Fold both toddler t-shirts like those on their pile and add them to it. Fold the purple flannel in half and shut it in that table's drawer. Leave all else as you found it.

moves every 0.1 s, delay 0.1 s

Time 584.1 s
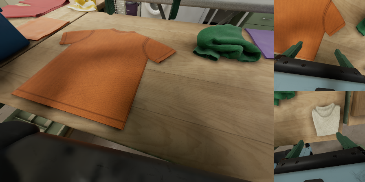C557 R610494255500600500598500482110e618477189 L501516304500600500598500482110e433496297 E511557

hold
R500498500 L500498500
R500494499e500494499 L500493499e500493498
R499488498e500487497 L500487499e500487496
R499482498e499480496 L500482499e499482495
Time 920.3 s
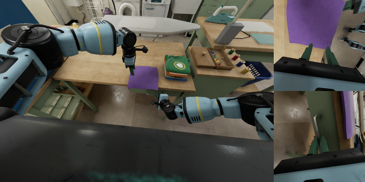C557 R537651338482555582505418557010e604572278 L493608356510599499491500400044e429537309 E506557

R499502491
R499502489
R499502488
R499502486
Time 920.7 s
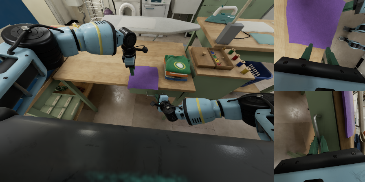C557 R537651335482555582505418557010e605572277 L493608356510599499491500400044e429537309 E506557

R499502484e502501498
R499502481e503501498
R499502480e503503496
R499503478e504505494
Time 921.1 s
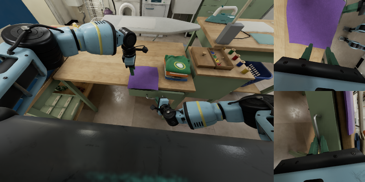C557 R536651329482555582505418556010e606573276 L493608356510599499491500400044e429537309 E506557

R499503476e503505494
R499503474
R499503473e507511488
R499503472e509514484
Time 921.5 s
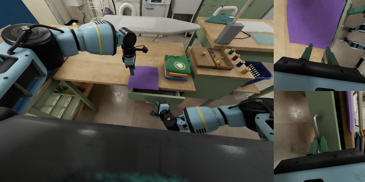C557 R535651320482555582505418556010e607576274 L493608356510599499491500400044e429537309 E506557

R499502472
R499502472
R500502472
R500502472
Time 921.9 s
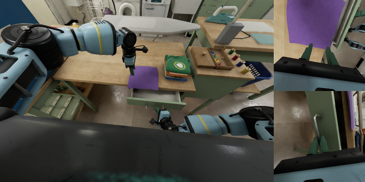C557 R534651308482555582505418556010e609581268 L493608356510599499491500400044e429537309 E506557

R501501474
R501501475e501506494
R501501477
R500501478e503510488
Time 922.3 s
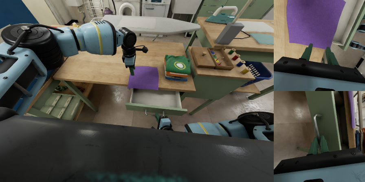C557 R533651297482555581505418557010e610585265 L493608356510599499491500400044e429537309 E506557

R501502480e505512483
R501502483e504509486
R502502489
hold
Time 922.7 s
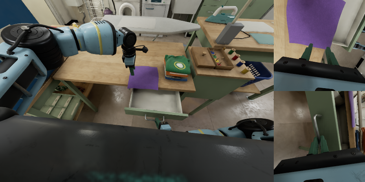C557 R532651289481555582505418557010e610589260 L493608356510599499491500400044e429537309 E506557

hold
hold
R503501497499500500506
R502501494
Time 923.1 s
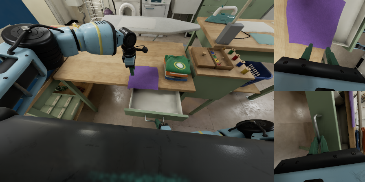C557 R532651289481555582505418557010e610590259 L493608356510599499491500400044e429537309 E506557

R502501491
R501501490500500499500
R501501489
R500501487
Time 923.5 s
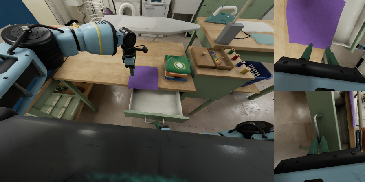C557 R531651285481555581505418557010e610590258 L493608356510599499491500400044e429537309 E506557

R500501487
R499500487
R499500487e497504498
R499500487
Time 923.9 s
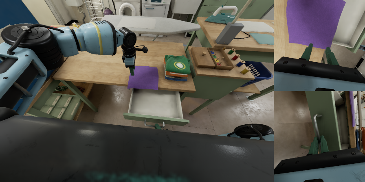C557 R530651280481555581505418557010e610593256 L493608356510599499491500400044e429537309 E506557

R499499489
R498499490e501506491
R498499488e502507487
R497500487e503507488
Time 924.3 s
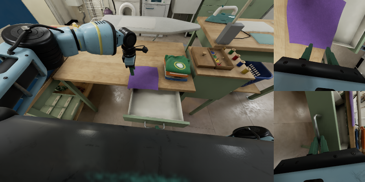C558 R530651277482555582505417556010e609595254 L493608356510599499491500400044e429537309 E506557

R498501488
hold
hold
hold
R499503493497499500520
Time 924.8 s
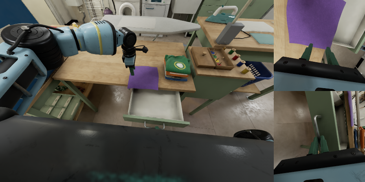C558 R530650277482553583505417555010e610596251 L493608356510599499491500400044e429537309 E506557

R499503495
R500501500
R501500505
hold
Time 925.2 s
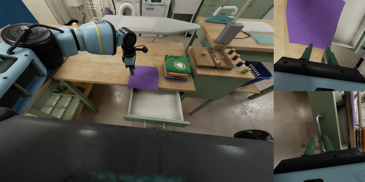C557 R530651276482555581505418557030e610596252 L493608356510599499491500400044e429537309 E506557

R500500502
hold
hold
R501497494500500500506 L500500500500500500496
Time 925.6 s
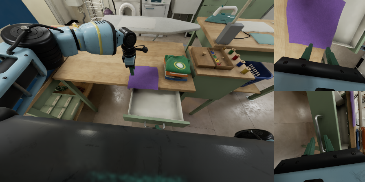C557 R530651277482556581505418557030e610595252 L493608356510599499491500400044e429537309 E506557

R502494488499500500500
R502492486498500501500 L500500500
R502490489496500501500
R501489494492501500500
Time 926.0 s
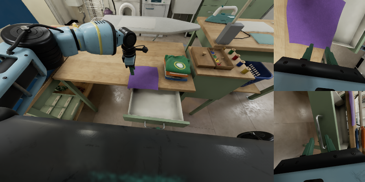C557 R531648272481557580505419559036e611595250 L493608356510599499491500400040e429537309 E506557

R501489500487501499500e504489510
R500489503485502500500e504486514
R500487504484502500500
R500486504484502500500
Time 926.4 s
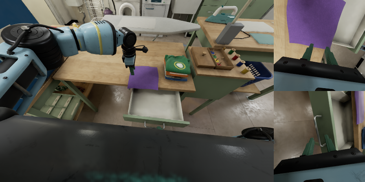C557 R531643272483571568507432573036e614591253 L493608356510599499491500400040e429537309 E506557

R500484505485501500500
R500483507485501499500
R500483510484501499500
R500481512484501499500
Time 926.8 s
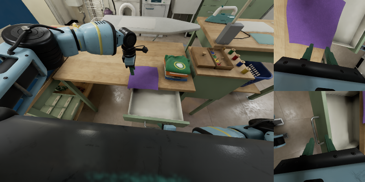C557 R531636275485585550507451587036e615585259 L493608356510599499491500400040e429537309 E506557

R502480513484501499500
R502480516486501499500
R502480520488501499500
R501479524491501498500e498476517 L499501501
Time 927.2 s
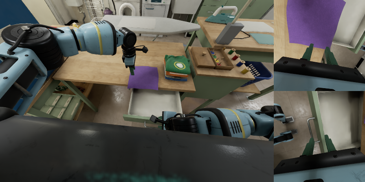C557 R532627282487594531508470595036e616575266 L493608356510599499491500400040e429537309 E506557

R502477530494501498500e497475517 L499501503500500501500
R502478536495500499500 L499502504
R502480539494500499500 L499502503
R502484542495501499500 L499502503
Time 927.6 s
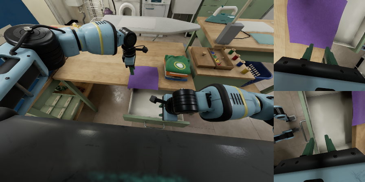C557 R532618296489597521508480598036e615565273 L492609358509600499491500400040e430538309 E506557

R501489543495501499500 L498503504500500501500
R502493544496500498500 L498503504
R503496545496500498500 L497504505
R503498546497500499500 L496505505500500501500
